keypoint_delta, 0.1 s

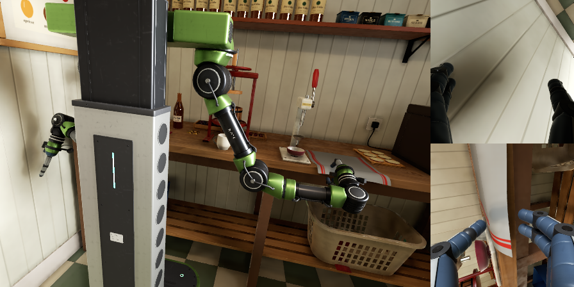R 557 360 898, 18 31 93, -6 95 -30, 44, tips 0 -31 145, 12 30 146, -12 30 147. L -803 484 1018, -58 79 21, 33 46 -82, 126, tips 0 75 145, 12 -74 147, -12 -74 147. Camera 1263, 3 29 96, 100 -10 0

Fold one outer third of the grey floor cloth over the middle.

R501502509501496502501504499t500501500i500500500m500500500 L500500500
